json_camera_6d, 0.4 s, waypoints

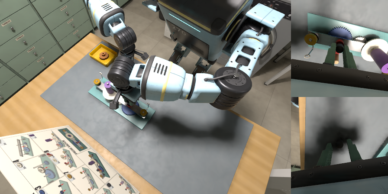R -81 -142 794, 0 45 89, -9 89 -45, 38. L -70 18 643, 1 45 89, -82 -51 27, 19. Base. Camera 676, 0 -45 -89
{"right": {"position": [-0.081, -0.142, 0.794], "rotation": [0.996, 0.075, -0.041, -0.085, 0.890, -0.448], "gripper": 0.038}, "left": {"position": [-0.070, 0.018, 0.643], "rotation": [-0.575, 0.731, -0.366, -0.818, -0.510, 0.266], "gripper": 0.019}, "base": [0.000, 0.000, 0.000]}

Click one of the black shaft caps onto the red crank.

{"right": {"position": [-0.081, -0.139, 0.800], "rotation": [0.996, 0.075, -0.042, -0.086, 0.890, -0.449], "gripper": 0.038}, "left": {"position": [-0.069, 0.020, 0.649], "rotation": [-0.575, 0.731, -0.366, -0.818, -0.510, 0.266], "gripper": 0.011}, "base": [0.000, 0.000, 0.000]}
